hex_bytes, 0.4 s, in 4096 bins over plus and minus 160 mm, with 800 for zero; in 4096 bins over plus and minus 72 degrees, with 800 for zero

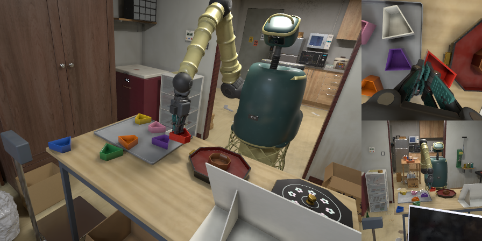R 26 446 897, -1 100 1, 66 1 -75, 2. Camera 565, 4 40 91, 100 -9 0

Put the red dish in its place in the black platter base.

97AC0F8107FB7FF6B0FF3
